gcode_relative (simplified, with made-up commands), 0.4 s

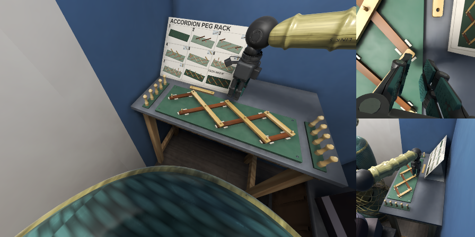R 641 26 64, -1 0 -100, 97 -24 -1, 26. Base. Camera 118 36 436, 56 30 -77, 47 -88 0

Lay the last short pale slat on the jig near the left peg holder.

G91 G1 X18.9 Y89.0 Z-0.6 A-0.3 B-0.3 C10.9 S25.6
